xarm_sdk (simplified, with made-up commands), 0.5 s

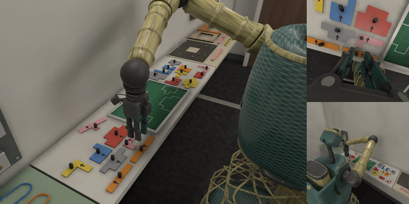R 526 267 91, 0 0 -100, -12 -99 0, 28. Camera 242 836 657, 30 -76 -57, -93 -37 1
arm.set_servo_cartesian([526.1, 267.1, 90.7, -179.9, 0.0, -6.7])
arm.set_gripper_position(209)

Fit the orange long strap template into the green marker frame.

arm.set_servo_cartesian([527.6, 266.6, 75.6, -179.7, -0.1, -6.6])
